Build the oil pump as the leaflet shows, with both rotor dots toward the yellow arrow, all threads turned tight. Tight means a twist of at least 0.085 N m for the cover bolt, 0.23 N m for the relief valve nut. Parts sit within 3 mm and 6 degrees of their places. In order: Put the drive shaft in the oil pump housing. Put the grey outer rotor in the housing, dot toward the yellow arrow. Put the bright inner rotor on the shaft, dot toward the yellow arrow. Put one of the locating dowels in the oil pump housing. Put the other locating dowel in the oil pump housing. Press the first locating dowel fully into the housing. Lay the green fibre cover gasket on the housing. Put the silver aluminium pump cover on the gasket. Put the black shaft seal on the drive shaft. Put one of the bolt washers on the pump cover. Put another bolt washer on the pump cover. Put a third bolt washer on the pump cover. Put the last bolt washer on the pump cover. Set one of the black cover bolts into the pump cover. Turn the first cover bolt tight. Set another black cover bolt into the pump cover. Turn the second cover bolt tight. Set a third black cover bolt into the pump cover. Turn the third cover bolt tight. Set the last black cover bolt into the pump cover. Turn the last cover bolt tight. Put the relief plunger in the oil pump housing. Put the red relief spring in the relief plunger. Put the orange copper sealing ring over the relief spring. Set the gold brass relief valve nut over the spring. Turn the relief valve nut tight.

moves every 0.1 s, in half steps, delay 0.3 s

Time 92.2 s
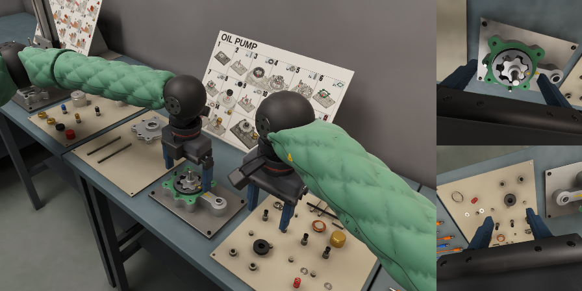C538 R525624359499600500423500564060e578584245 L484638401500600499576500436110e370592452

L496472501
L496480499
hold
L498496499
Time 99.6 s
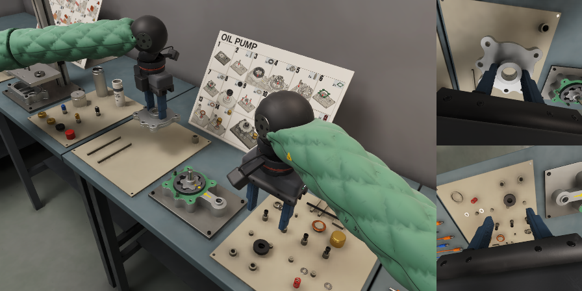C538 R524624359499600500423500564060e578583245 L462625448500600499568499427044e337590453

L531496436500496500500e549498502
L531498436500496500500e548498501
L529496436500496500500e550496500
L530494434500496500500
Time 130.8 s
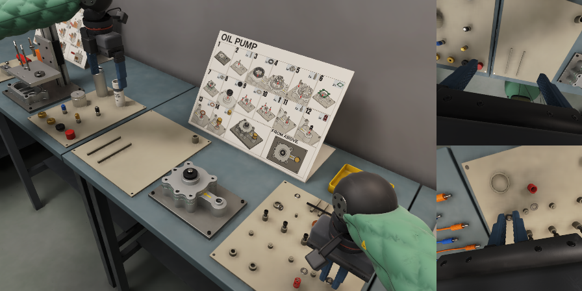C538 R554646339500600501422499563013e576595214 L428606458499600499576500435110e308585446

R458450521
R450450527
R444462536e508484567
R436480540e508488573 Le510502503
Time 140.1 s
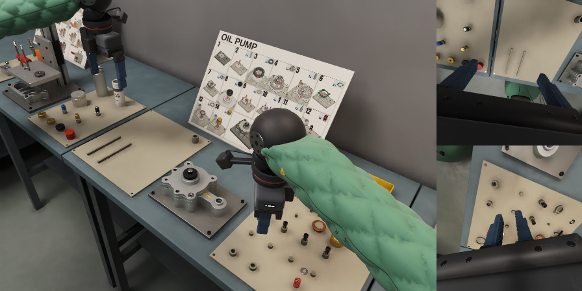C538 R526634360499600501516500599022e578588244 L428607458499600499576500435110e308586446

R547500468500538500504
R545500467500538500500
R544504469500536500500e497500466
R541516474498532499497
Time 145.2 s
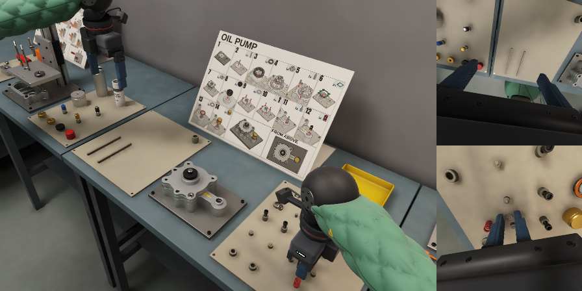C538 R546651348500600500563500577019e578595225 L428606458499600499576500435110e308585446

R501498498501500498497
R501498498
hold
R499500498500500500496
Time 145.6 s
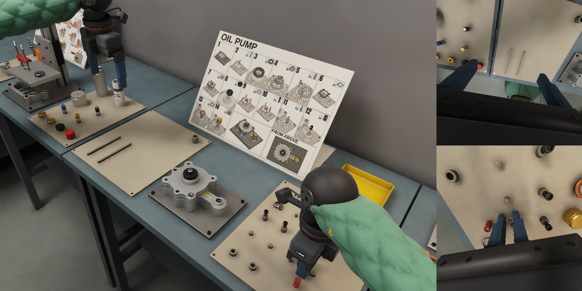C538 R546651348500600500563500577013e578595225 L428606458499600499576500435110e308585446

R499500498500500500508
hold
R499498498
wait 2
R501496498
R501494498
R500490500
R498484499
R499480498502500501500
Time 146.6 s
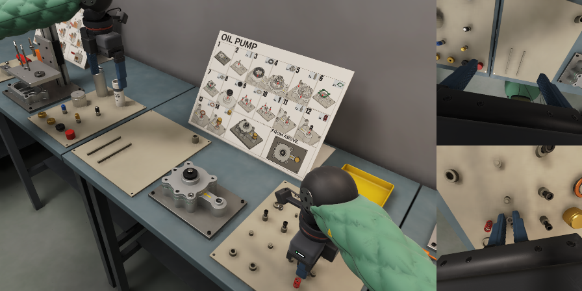C538 R546651348501600500563499577013e578595225 L428606458499600499576500435110e308585446

R499480498
R499482498499500502500
R498484499
R500488500
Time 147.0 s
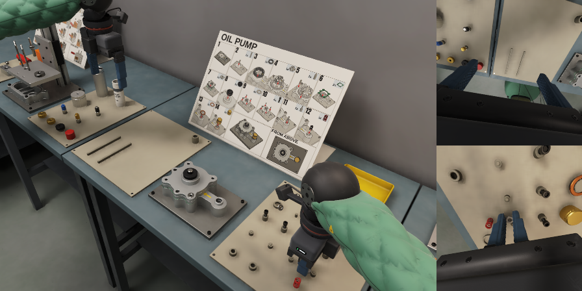C538 R546648348500600501563499577013e578594224 L428606458499600499576500435110e308585446

R501490498
hold
R499496498
hold
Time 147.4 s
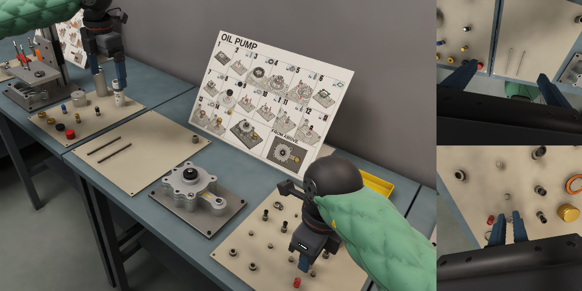C538 R546646348500600500563500577013e578594225 L428606458499600499576500435110e308585446

hold
R496490501
R491480504
R481464507
R472450511
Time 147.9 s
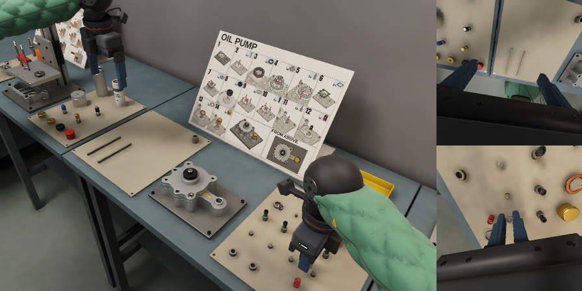C538 R546645348500600500563500577013e578594225 L428606458499600499576500435110e308585446

R462440516
R452440523e502472551
R441458531e503478561 Le510504503
R433478537e502490573
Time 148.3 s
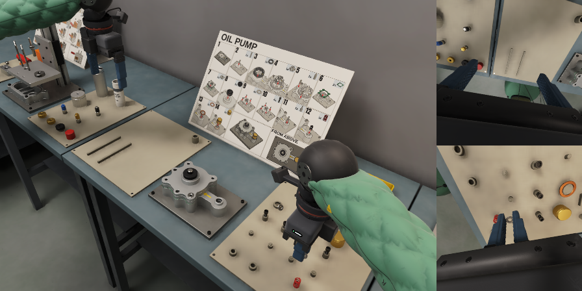C538 R540636351500600501563500577013e578591229 L428606458499600499576500435110e308585446

R430488540e500494579
R428496541e497496580
R427494543
R427492543
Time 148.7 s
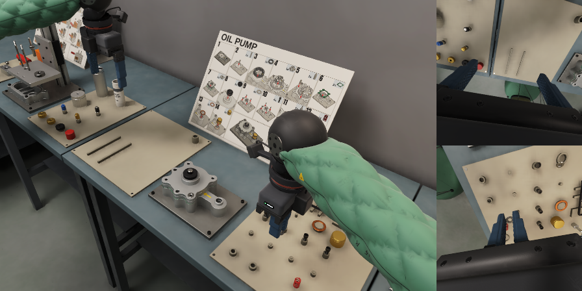C538 R527630358500600500563500577013e578586242 L428606458499600499576500435110e308585446

R428492541
R428492540
R430494540502500501500
R429494544
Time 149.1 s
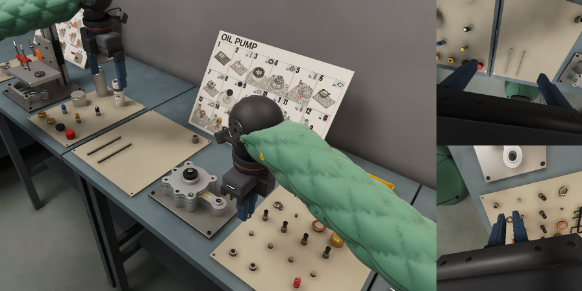C538 R512630368500600500563500577013e577585259 L428606458499600499576500435110e308585446

R431494545e479494586
R433494545e475492585
R434496549e473496586
R437502551e469506587
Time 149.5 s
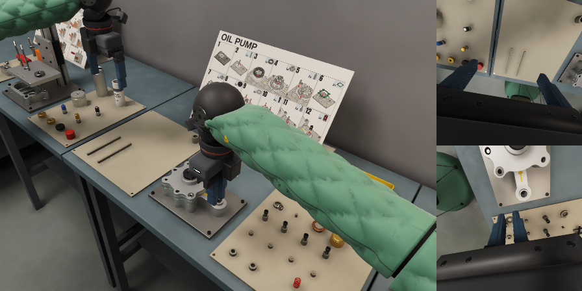C538 R498629377500600500563500577013e573583275 L428607458499600499576500435110e308585446

R438498555e467502586
R439502553e463504583
R436500554e461502583
R439504551
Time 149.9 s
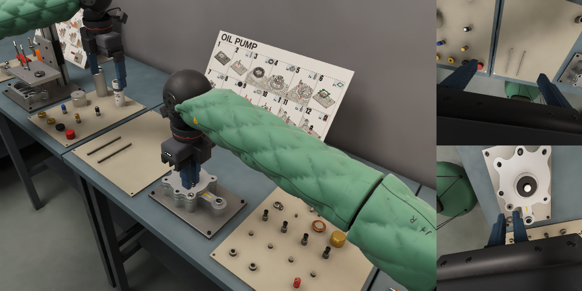C538 R485629388500600500563500577013e567582292 L428607458499600499576500435110e308585446

R453516539
R470534525
R488532511
R495522503
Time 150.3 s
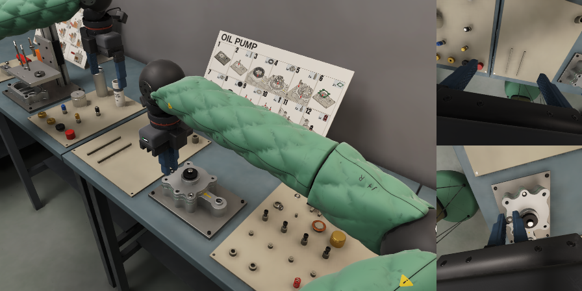C538 R472631399500600500563500577013e560582307 L428606458499600499576500435110e308584446

R499508498
hold
hold
R501498498
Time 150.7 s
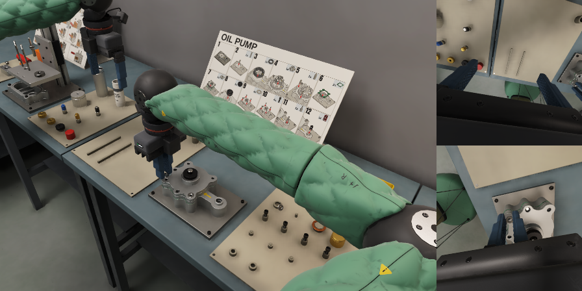C538 R471636400500600501563500577013e559585309 L428606458499600499576500435110e308584446

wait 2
R501498496
hold
R503496497
R501496496
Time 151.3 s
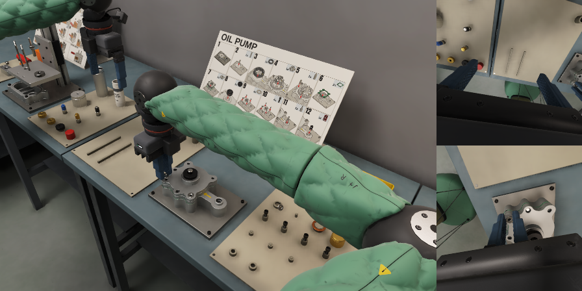C538 R471636401500600501563500577013e559585309 L428606458499600499576500435110e308584446

hold
hold
R501498498
hold
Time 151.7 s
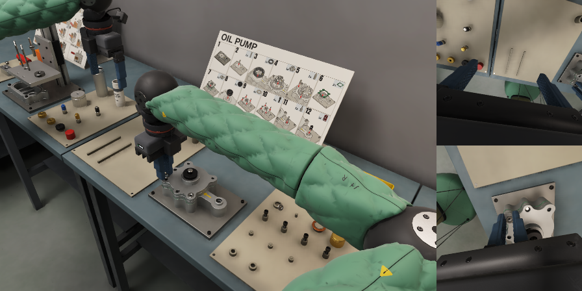C538 R471636400500600501563499577013e559585309 L428606458499600499576500435110e308584446

R501500496
R499500496
R499500496
R499500496
R499502496
R499502496
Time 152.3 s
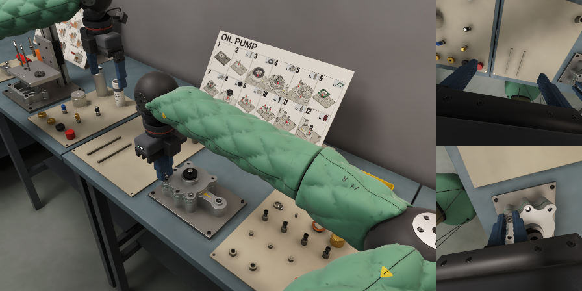C538 R471637400500600501563499577013e559585309 L428606458499600499576500435110e308584446

R499502496
R501502498
R501502498
R501502498
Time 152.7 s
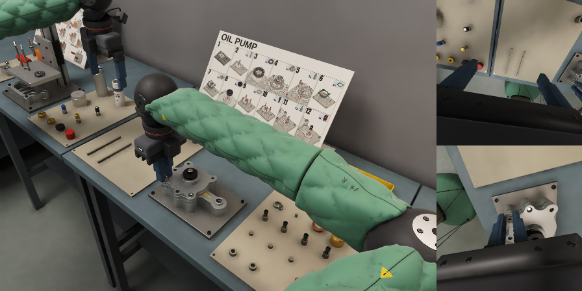C538 R471638400500600501563499577013e559586309 L428606458499600499576500435110e308584446

hold
R501498498
hold
hold
hold
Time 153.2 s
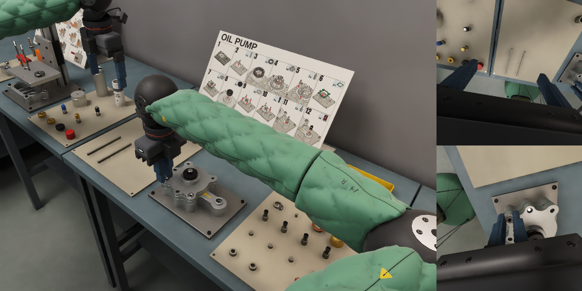C538 R471638400500600501563500577013e559586309 L428607458499600499576500435110e308584446

hold
hold
R499498496
R497498497
R497496497
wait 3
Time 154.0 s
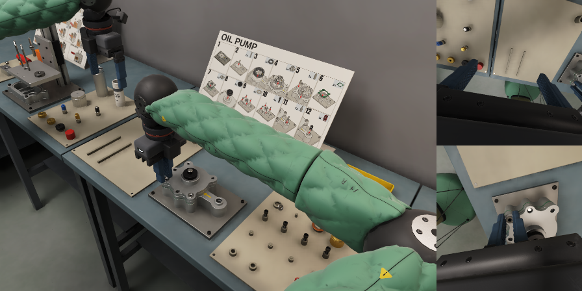C538 R471638400500600501563499577013e559586309 L428606458499600499576500435110e308584446

hold
R499498498500500500515
R499498498500500500508
hold
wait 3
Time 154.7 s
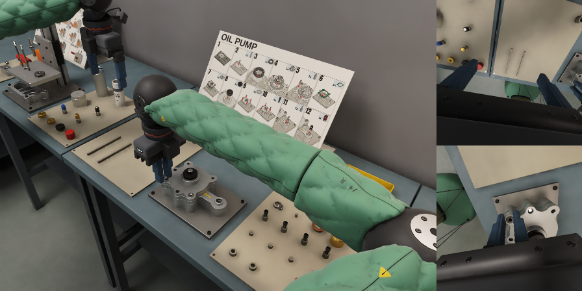C538 R471638400500600501563500577025e559586309 L428606458499600499576500435110e308584446

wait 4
R501494498
R501488496
R499480496
R499474498
R499472498498500499500
R501472498
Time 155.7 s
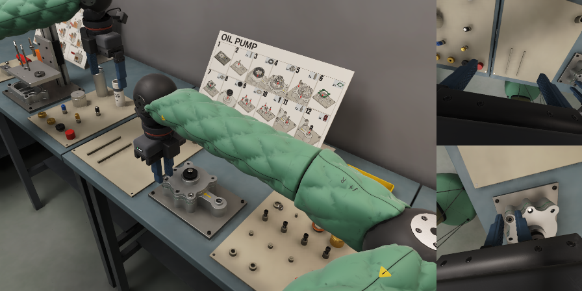C538 R471637400500600501563500577021e559585309 L428606458499600499576500435110e308584446

R501478498
R501486498
hold
hold
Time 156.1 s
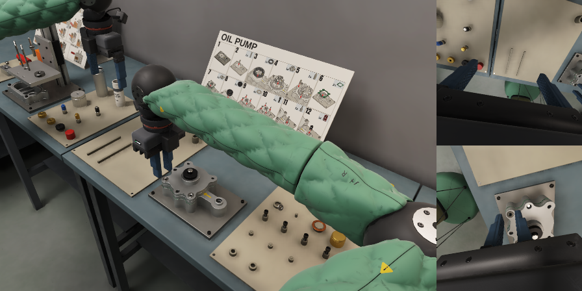C538 R471632400500600500563500577021e559582309 L428606458499600499576500435110e308584446

R501498498
hold
R501496498
R507490496500498500500
R518482497502492501500
R534470497502484501500
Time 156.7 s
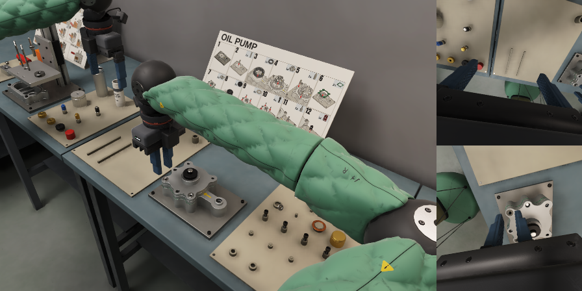C538 R471631400500600500563500577021e559582309 L428606458499600499576500435110e308584446

R549462497502476501500
R561470497500470500500
R568482497500464500500
R568496497500462500500
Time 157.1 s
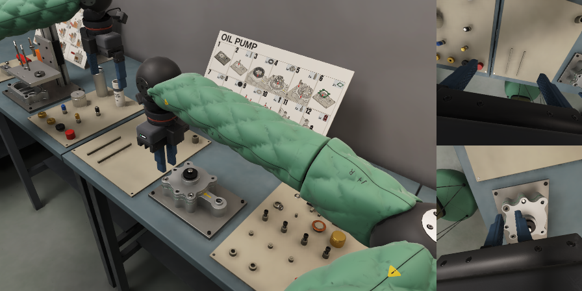C538 R475627400500600500557500582021e561581305 L428606458499600499576500435110e308584446

R570500497500462500500
R568504497500462500500
R568502497500462500504
R568502497500462500500
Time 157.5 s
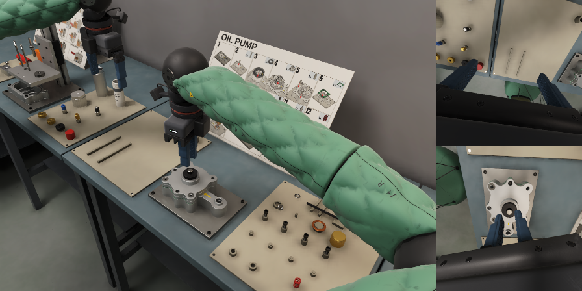C538 R489625400499600500534500594021e565582297 L428606458499600499576500435110e308584446

R570502497501460498497e512510472
R570504497502460499500e512510472
R570504497502462501500
R568502495500462500500
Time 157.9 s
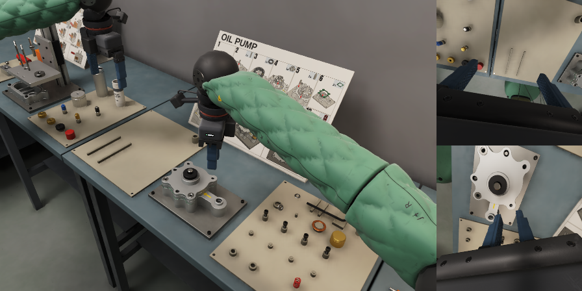C538 R502626399499600500508500600025e568585290 L428606458499600499576500435110e308585446

R570504495500462500500
R570504497500462500500
R570504497501462498500
R570502497501462498500
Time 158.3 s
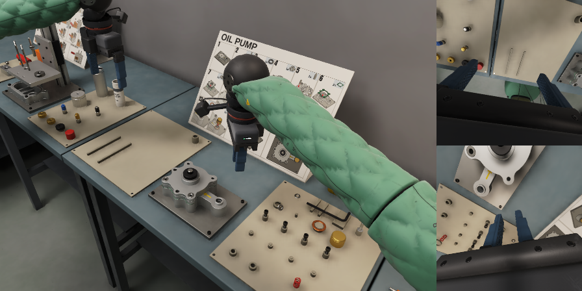C538 R517627399499600500479500598023e571586283 L428607458499600499576500435110e308584446

R568502497500462500500
R570502497500460500500
R570504497500460500504
R568504497501460498500
